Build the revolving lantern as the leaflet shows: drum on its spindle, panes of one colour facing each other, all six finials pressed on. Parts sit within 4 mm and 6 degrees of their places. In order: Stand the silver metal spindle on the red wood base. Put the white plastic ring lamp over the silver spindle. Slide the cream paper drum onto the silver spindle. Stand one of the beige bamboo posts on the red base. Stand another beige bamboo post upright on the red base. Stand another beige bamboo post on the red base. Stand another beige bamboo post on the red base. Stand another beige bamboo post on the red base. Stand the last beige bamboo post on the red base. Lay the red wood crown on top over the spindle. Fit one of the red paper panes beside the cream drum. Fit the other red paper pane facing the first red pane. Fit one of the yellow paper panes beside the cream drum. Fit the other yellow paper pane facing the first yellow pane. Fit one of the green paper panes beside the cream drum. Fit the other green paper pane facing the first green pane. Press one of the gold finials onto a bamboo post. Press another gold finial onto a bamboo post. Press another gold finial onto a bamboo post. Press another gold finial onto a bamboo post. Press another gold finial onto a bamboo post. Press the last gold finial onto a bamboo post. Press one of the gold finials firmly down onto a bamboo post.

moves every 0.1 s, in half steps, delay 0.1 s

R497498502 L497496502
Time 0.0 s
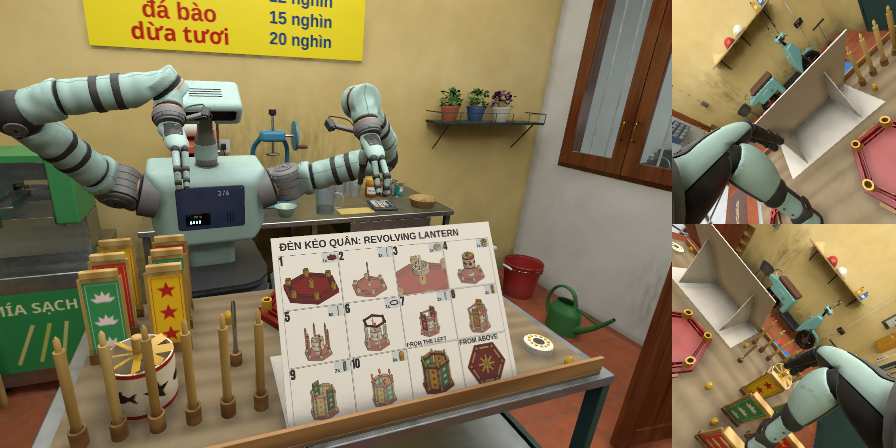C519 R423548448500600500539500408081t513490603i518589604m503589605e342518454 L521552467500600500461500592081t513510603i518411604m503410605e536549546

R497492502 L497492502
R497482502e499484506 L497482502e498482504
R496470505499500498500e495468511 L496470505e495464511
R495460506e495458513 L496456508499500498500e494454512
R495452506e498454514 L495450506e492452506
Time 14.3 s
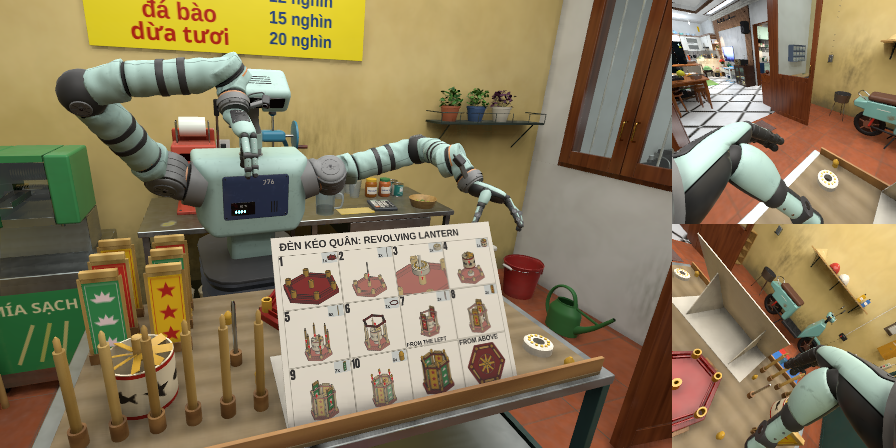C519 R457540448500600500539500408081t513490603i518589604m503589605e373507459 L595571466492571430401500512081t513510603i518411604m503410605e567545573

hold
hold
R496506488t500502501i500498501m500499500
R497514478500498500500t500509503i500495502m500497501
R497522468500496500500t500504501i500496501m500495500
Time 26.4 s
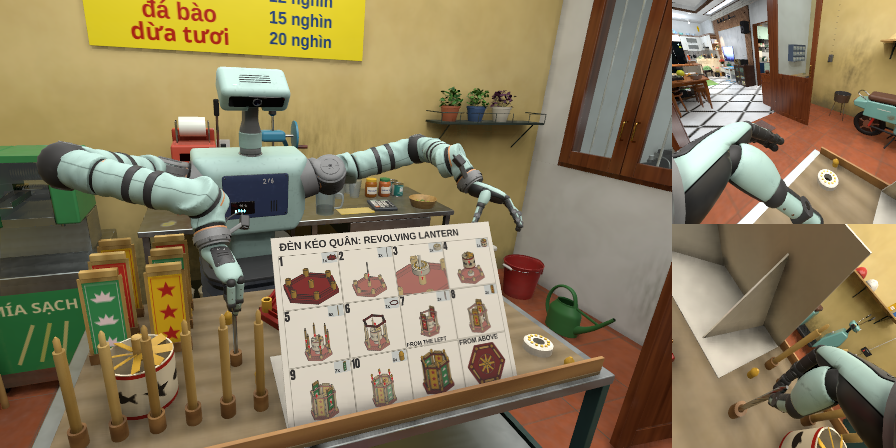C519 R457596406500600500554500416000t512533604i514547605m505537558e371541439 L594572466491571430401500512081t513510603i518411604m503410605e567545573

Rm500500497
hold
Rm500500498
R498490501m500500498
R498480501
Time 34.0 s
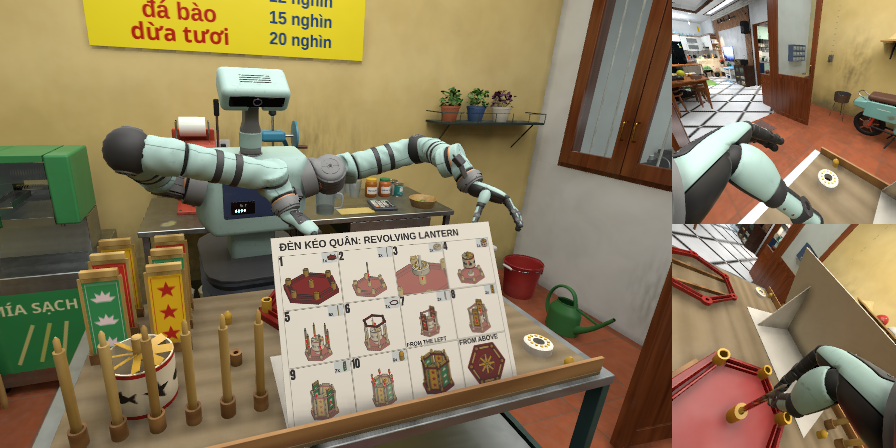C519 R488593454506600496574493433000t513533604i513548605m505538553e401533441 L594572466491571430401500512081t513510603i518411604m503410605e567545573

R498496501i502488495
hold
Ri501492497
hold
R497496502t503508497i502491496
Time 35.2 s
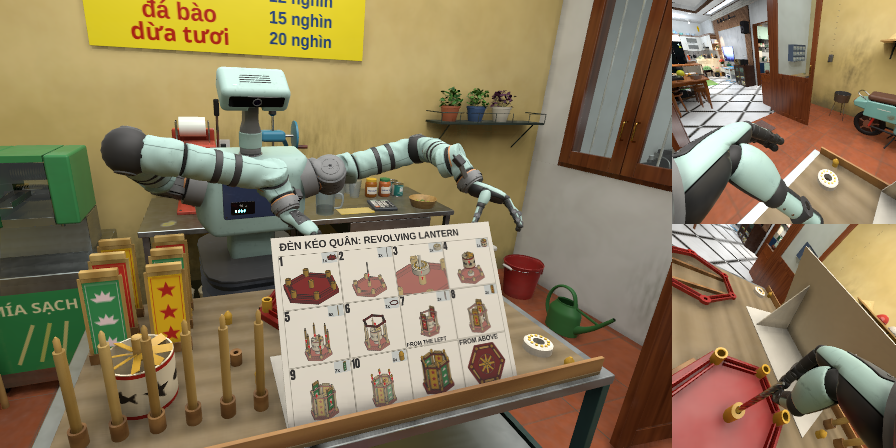C519 R488592453506600496574493433000t511536603i514546604m505537555e401533441 L594572466491571430401500512081t513510603i518411604m503410605e567545573

Rt501483502i498514501m500499507
Rt501488501
Rt500495500i499503500
hold
Rt500498500i500501500
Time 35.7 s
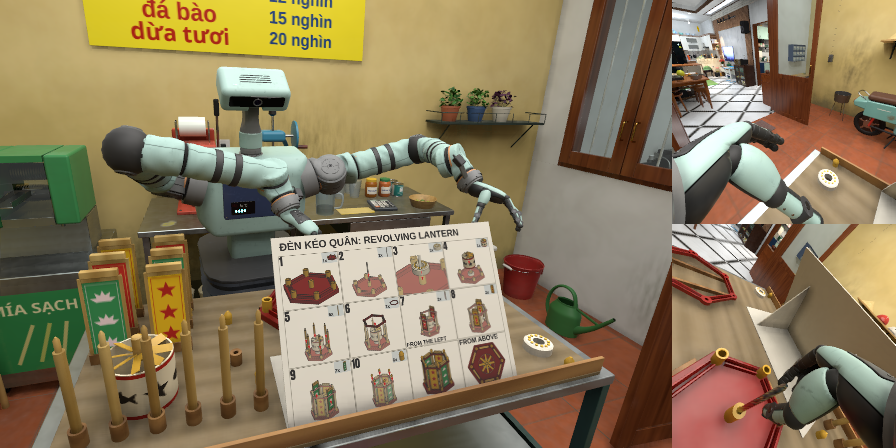C519 R488592454506600496574493433015t513520604i512559605m505536562e401533441 L594572466491571430401500512081t513510603i518411604m503410605e567545573

Rt500496500i500504500
Rt500496500
Ri500503500
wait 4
R497496502
R498488504
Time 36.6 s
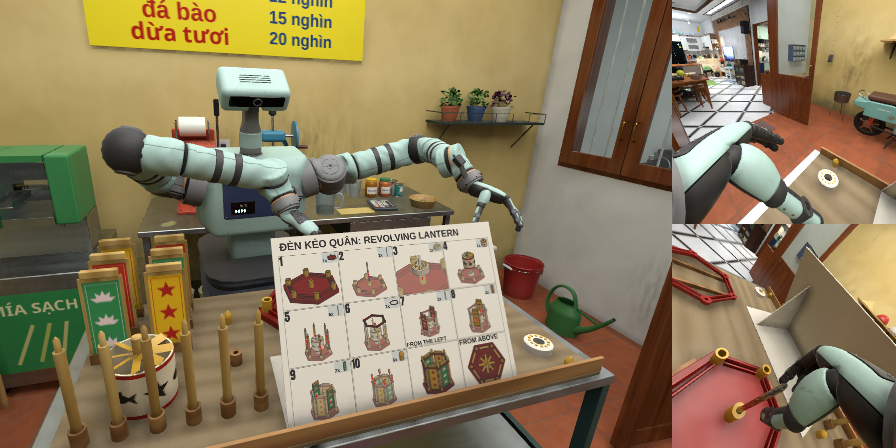C519 R488592454506600496574493433021t512516604i513563605m505536562e401533441 L594572466491571430401500512081t513510603i518411604m503410605e567545573

R498476504
R498462501
R498450501
R496436501
R494428499500502500500
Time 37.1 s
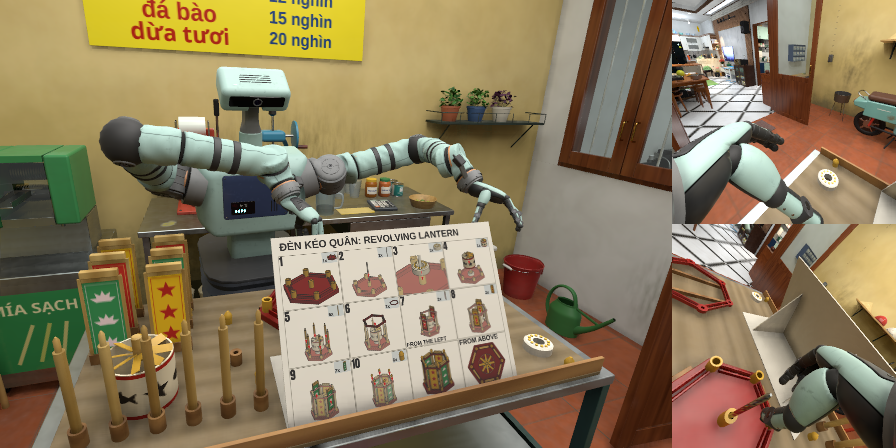C519 R488581454506600496574493433021t512516604i513563605m505536562e399527444 L594572466491571430401500512081t513510603i518411604m503410605e567545573

R486436490500504500500
R476450480501506502500
R464464469501508502500
R454478459501512502500
R449486453501514502500
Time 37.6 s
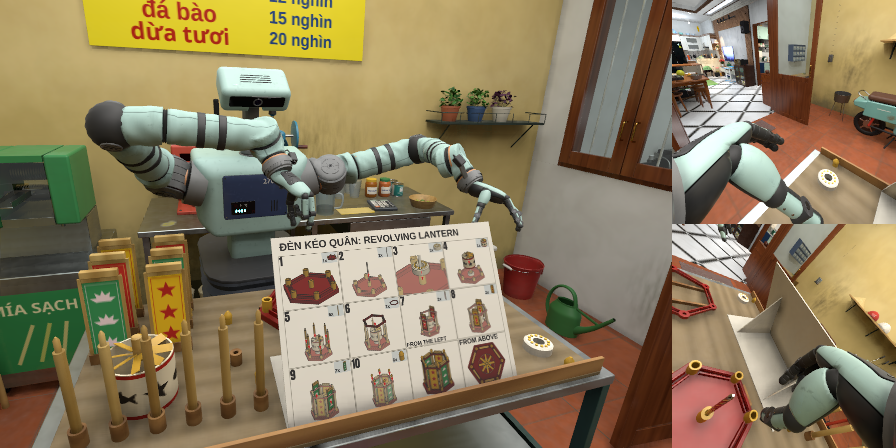C519 R481569447505600497569495428021t512516604i513563605m505536562e390522446 L594572466491571430401500512081t513510603i518411604m503410605e567545573

R447490449501514502500
R444490449500514500500
R443488447501514502500
R443488447501516502500
R443488447500516503500
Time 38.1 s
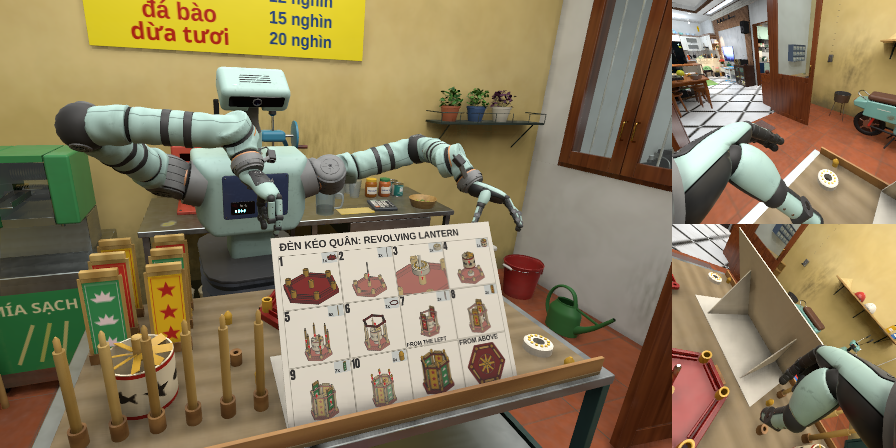C519 R466567431503600498559496419021t512516604i513563605m505536562e376523446 L594572466491571430401500512081t513510603i518411604m503410605e567545573

R443486447500514503500
R444486449501514502500
R443486447501516502500
R441486448501516502500
R443490447501514502500
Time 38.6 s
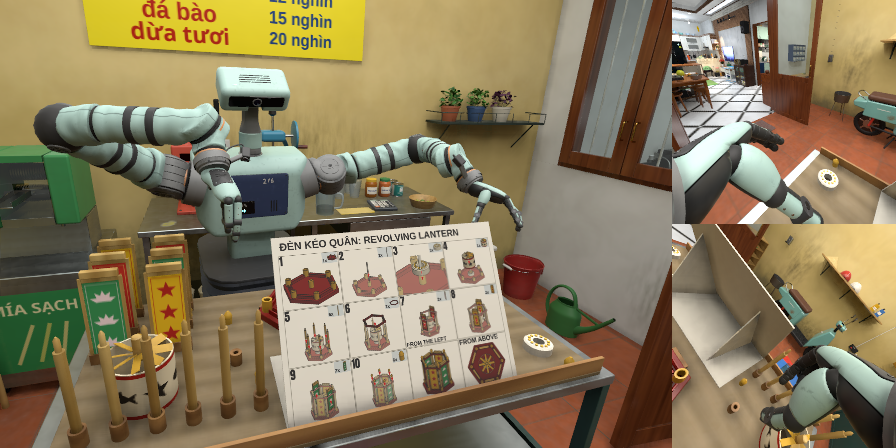C519 R451564416502600499547498411021t513516604i513563605m505536562e365524448 L594572466491571430401500512081t513510603i518411604m503410605e567545573

R445492446501514502500
R446490448500514503500
R448490451498514501500
R456490458500512500500
R462490468501510502500
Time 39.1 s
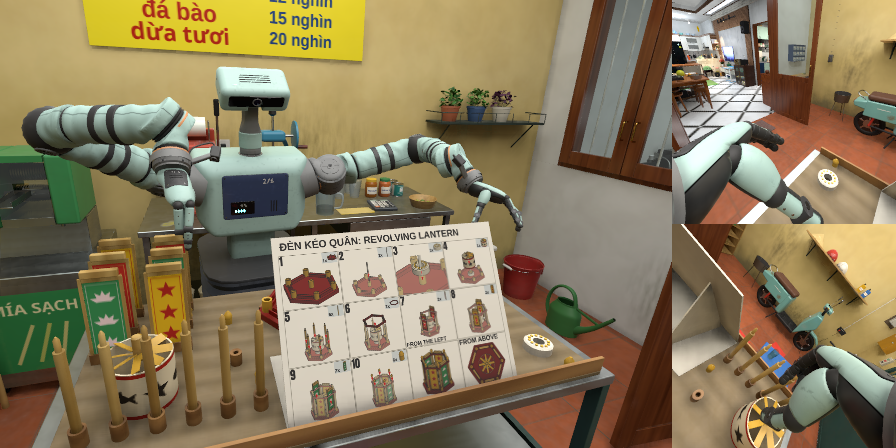C519 R437562400500600500534500406021t513516604i513563605m505536562e359526450 L594572466491571430401500512081t513510603i518411604m503410605e567545573

R472492478500508503500
R481494487498506501500
hold
hold
R498498501 L498498501
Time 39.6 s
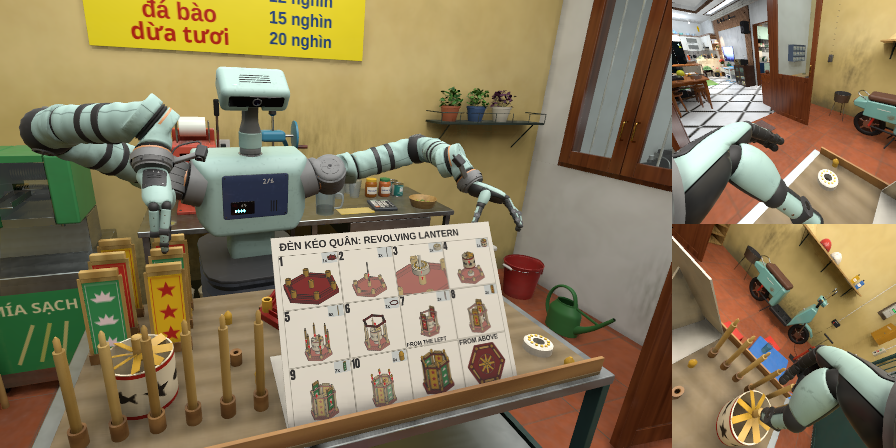C519 R434561398500600500531500405021t513516604i513563605m505536562e358526450 L594572466491571430401500512081t513510603i518411604m503410605e567545573

L500504493502500499500
L503512483504500499500
L506522474504500499500
L510530466506498498500t500499500
L513538456509498499500t500495501i500503501m500502500
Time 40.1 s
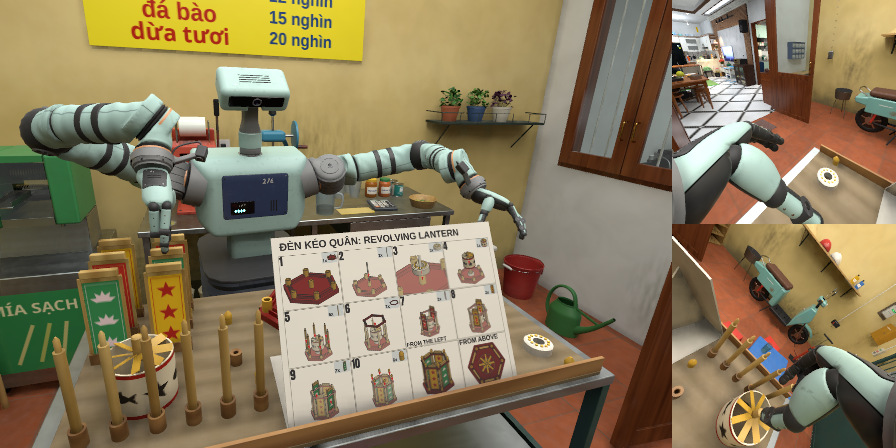C519 R434561398499600500531500405021t513516604i513563605m505536562e358526450 L596577460492574433401500511081t513510603i518411604m503410605e570552566

L515544448510498497500t500499500i500501500
L514546444510498497500i500501500
L511546443510498497500t500501500
R497496502 L514544444510498497500
L518542446509498496500i500501501m500501500
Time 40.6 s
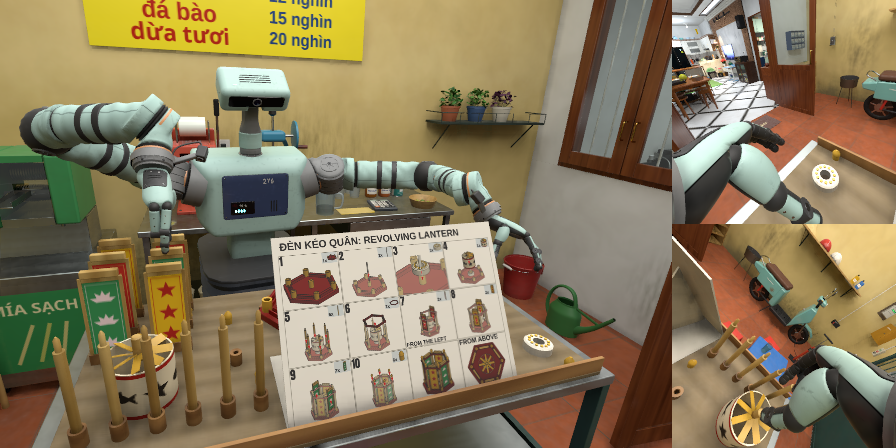C519 R434561397499600500531500405021t513516604i513563605m505536562e358526450 L602591444493581442401499510081t513509604i518413604m503412605e571565546

L519542447511498495500
L519542447512498496500t500499501m500502500
L519546450508498497500m500501500
L516550454505498497500i500501500m500501500
L512546462503500498500
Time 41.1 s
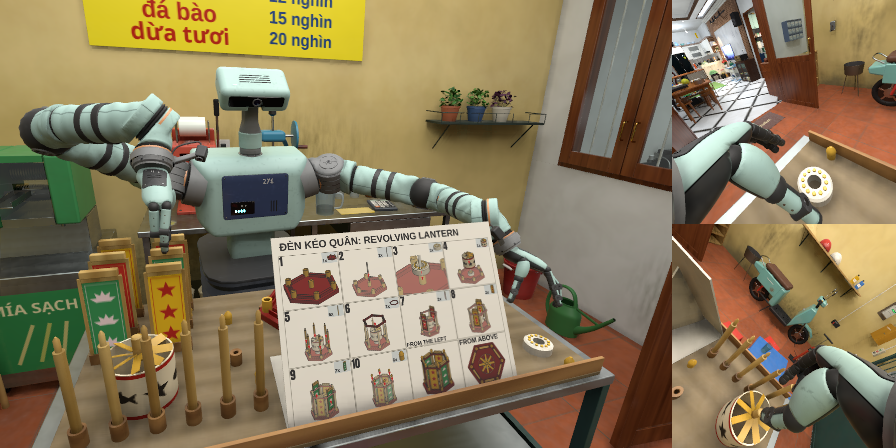C519 R434561397499600500531500405021t513516604i513563605m505536562e358526450 L608605430495586450400500509081t513508604i518414605m503414605e565572527

L506542474i500501500m500501500
L504530485t500497501i500502501m500502500
L501520492499498498500t500499500i500500501m500501500
L500508497
L498500501
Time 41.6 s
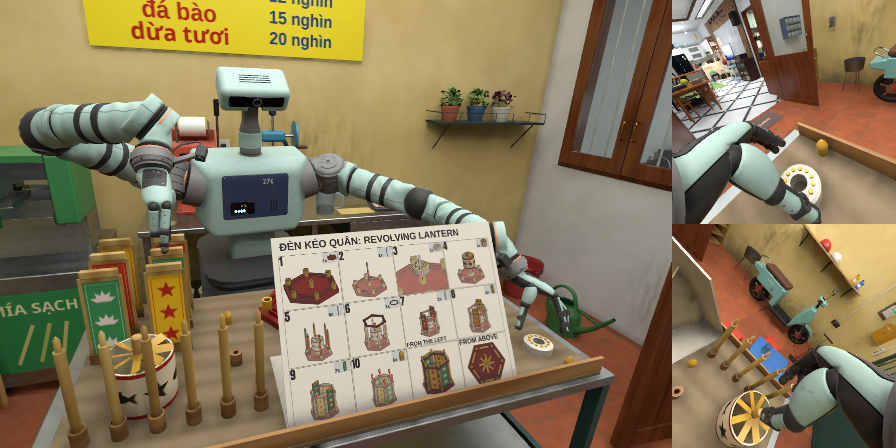C519 R434561398499600500531500405021t513516604i513563605m505536562e358526450 L609614425496587450400500509077t513505605i518416606m503415605e561576520

hold
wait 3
L500496503
hold
L498496501
hold
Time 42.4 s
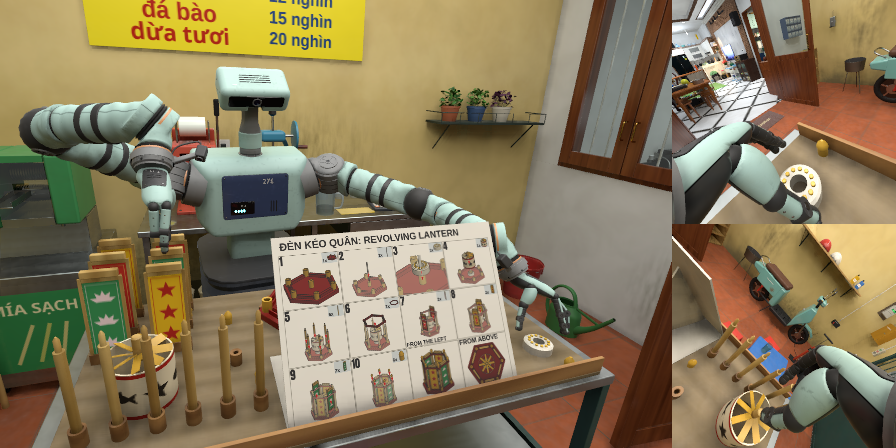C519 R434561397499600500531500405021t513516604i513563605m505536562e358526450 L609614425496587450400500509078t513506604i518417606m503415605e561576519

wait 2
L498498504
L498504504
L497508502t500499500i500499499m500501500
L496508501
L497506502i500499499
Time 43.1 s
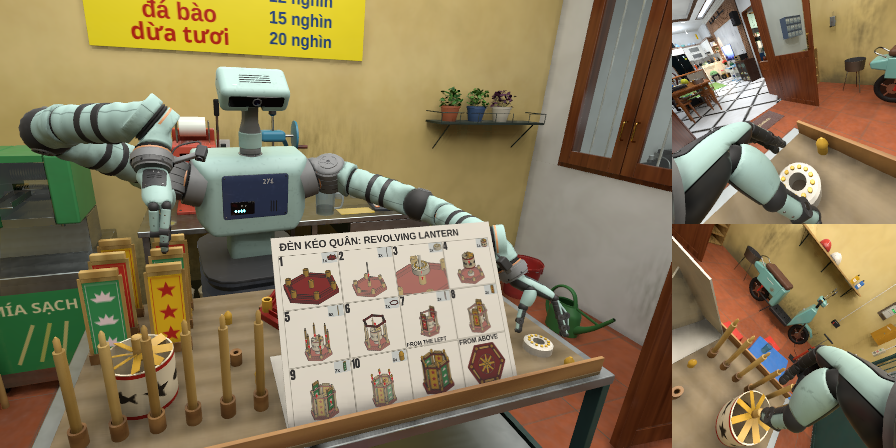C519 R434561398499600500531500405021t513516604i513563605m505536562e358526450 L609615425496587450400500509077t513506604i518417606m503416605e561577519

L497506502
L496506501i500498499
L497508502
L495508503
L495508503
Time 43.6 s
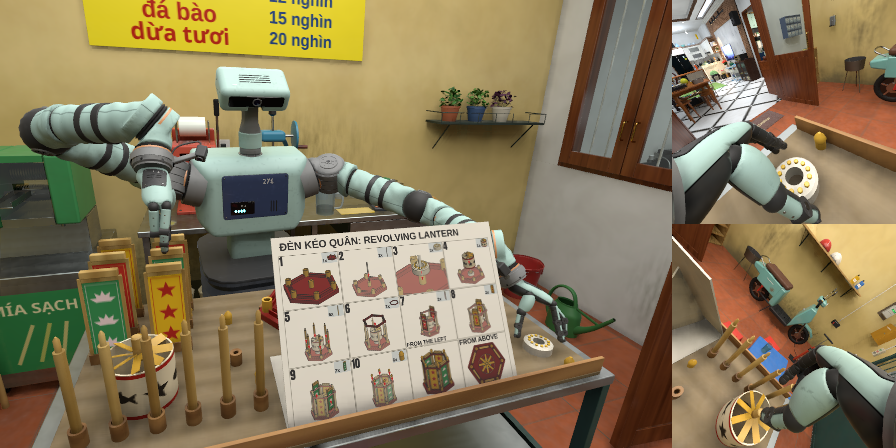C519 R434561397499600500531500405021t513516604i513563605m505536562e358526450 L609618425496587450400500509075t513505604i517420607m503416605e560578519

L497508502t500499500i500495498m500501500
L497506502i500496498
L494504502
L496502501
hold
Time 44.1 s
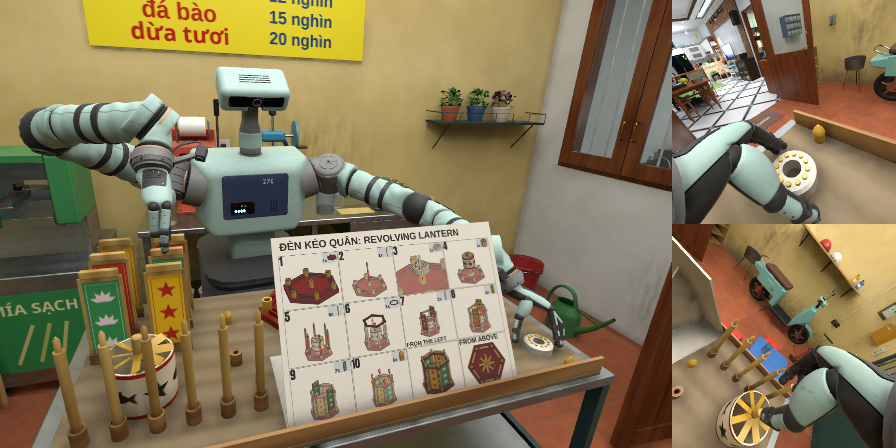C519 R434561397499600500531500405021t513516604i513563605m505536562e358526450 L608621425496587450400500509074t513504604i517420607m503417605e560580519

hold
L498496504
hold
Lt500496500i501495498m500502500
Lt500490500i501501498m500508500
Lt500486500i500505498m500512500
Lt499493500i500506499m500512500
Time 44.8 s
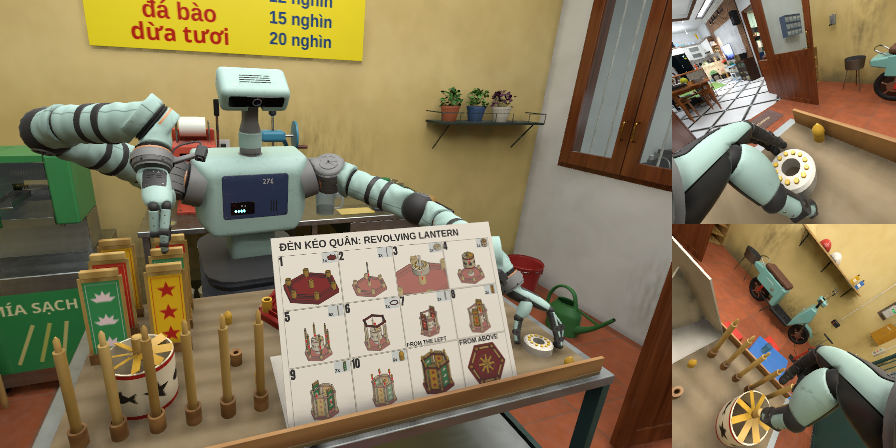C519 R434561397499600500531500405021t513516604i513563605m505536562e358526450 L608621425496587450400500509061t513496604i518422606m504424605e560580519

Lt499494500i500508499m500505500
Lt500499500i500505500
Li500505500m500499500
Lt500497500i500501500m500501500
Lt500489500i500506500m500504500
Lt501481498i500511499m500506499
Lt501479497i500513499m500507499
Li499514499m500508499
Lt501480497
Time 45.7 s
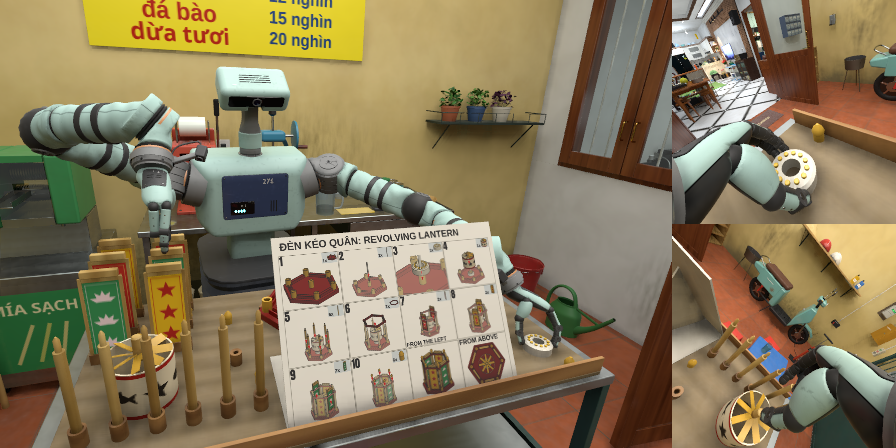C519 R434561397499600500531500405021t513516604i513563605m505536562e358526450 L608621425496587450400500509049t513490604i518428605m503429605e560580519

L498494504
L498484504
L497470502
L496456505e506476501
L495446513500502500500
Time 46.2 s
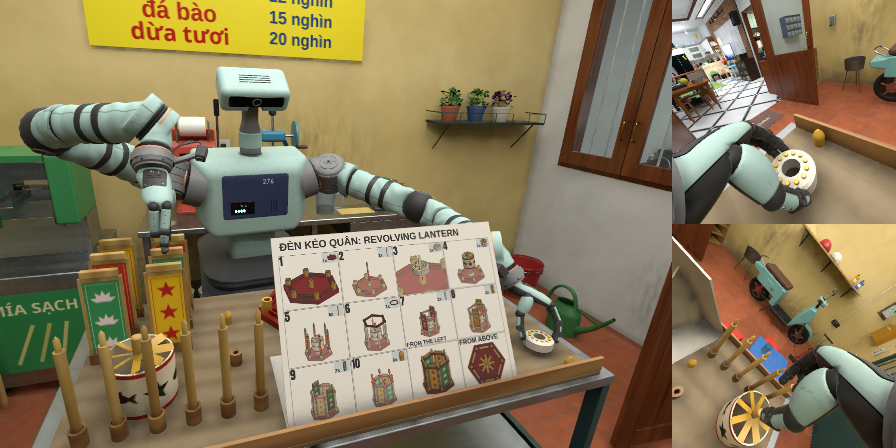C519 R434561397499600500531500405021t513516604i513563605m505536562e358526450 L608616425496587450400500509049t513491604i517429605m503429605e561577520

L492444533500506500500
L487446554500508500500
L483448569500510500500
L482450574501512502500
L478452577501514502500
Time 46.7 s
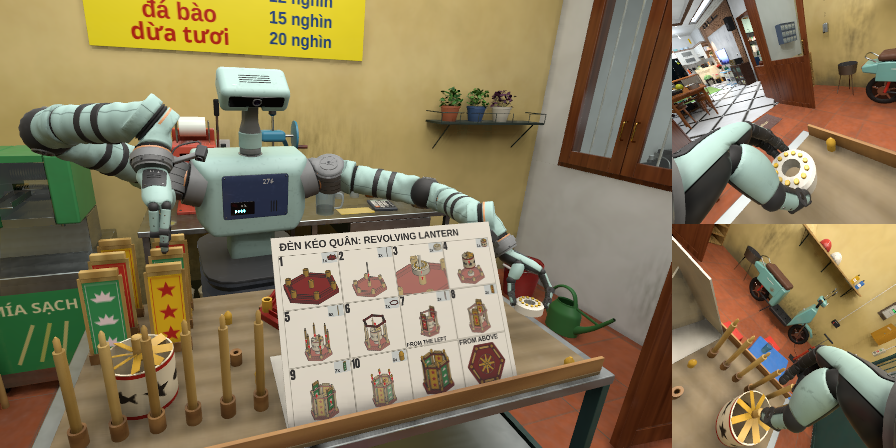C519 R434561398499600500531500405021t513516604i513563605m505536562e358526450 L604602439493587450401501516049t513491604i517429605m503429605e569570539

L473454573501514502500
L467460565501514502500
L459464556501516502500
L449466546501518502500
L441468537501518502500
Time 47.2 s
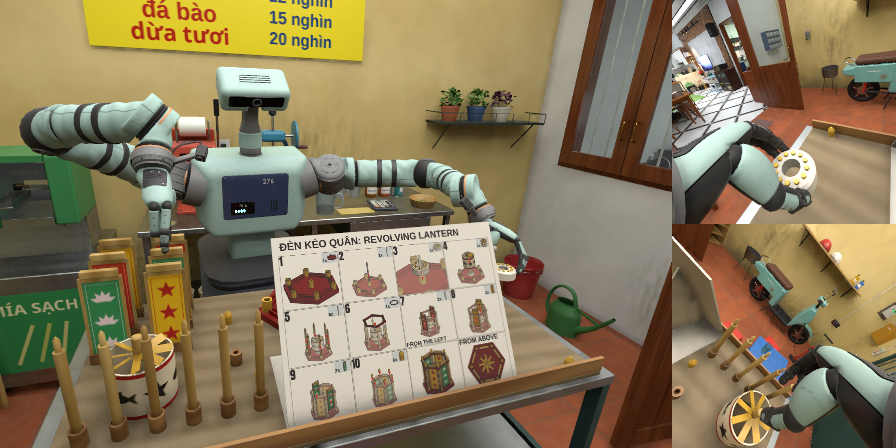C519 R434561398499600500531500405021t513516604i513563605m505536562e358526450 L592591456485587452405501532049t513491604i517429605m503429605e571559558

L430470525501520502500
L421474517501522502500
L415474511501524502500
L414472510501524502500
L414472510501524502500
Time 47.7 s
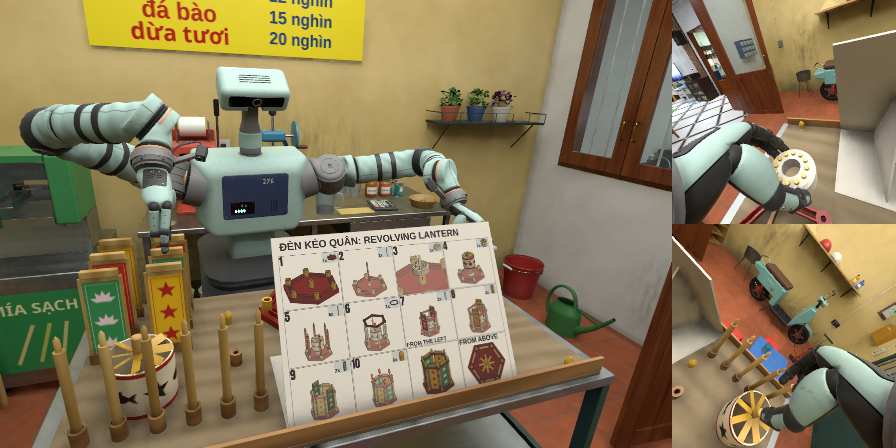C519 R434561397499600500531500405021t513516604i513563605m505536562e358526450 L572585460477587456413501548049t513491604i517429605m503429605e570553565

L415474511500524500500
L415474511498522501500
L416476510500522503500
L416478506501524502500
L414480500500524500500
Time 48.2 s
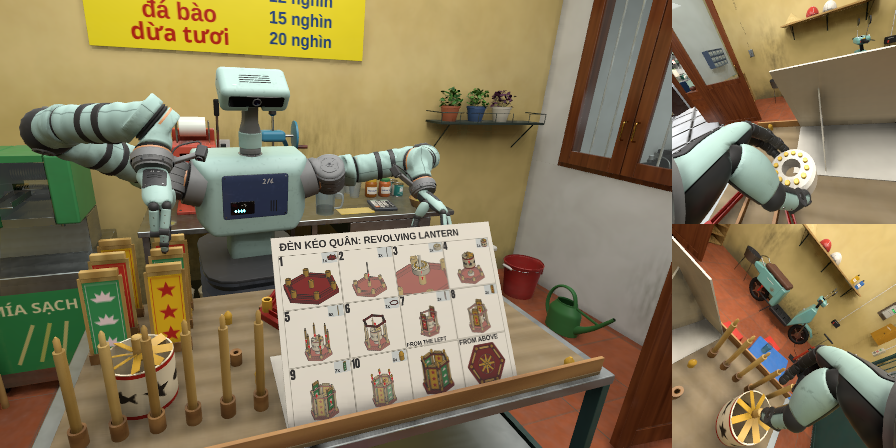C519 R434561398499600500531500405021t513516604i513563605m505536562e358526450 L549580462468587462425501566049t513491604i517429605m503429605e570551564

L412486496500522500500e503506463
L410492498501520502500
L411496499501520502500
L413496495498518501500
L414496492498518501500
